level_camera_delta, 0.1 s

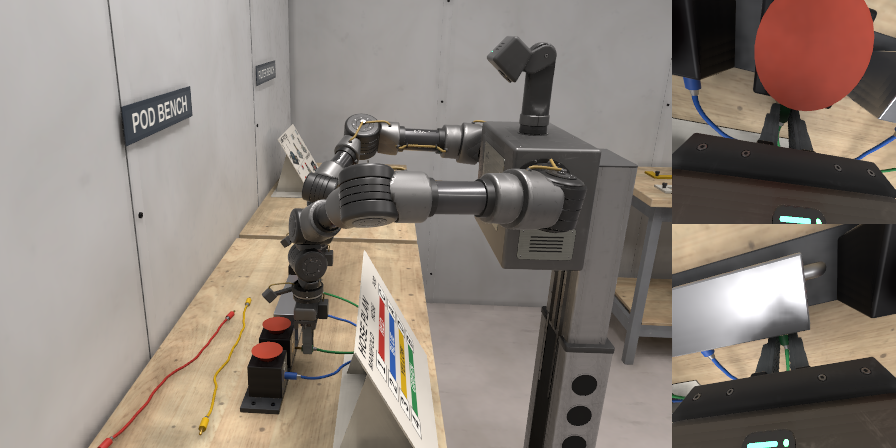R -49 680 1410, 1 100 0, 8 0 100, 13. L -60 682 1126, 0 100 0, 8 0 100, 13. Base. Camera 733, 0 33 94, 100 0 0

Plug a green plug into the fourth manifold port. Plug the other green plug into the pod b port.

R493499501500500501487 L499500500500500500487 B500500500
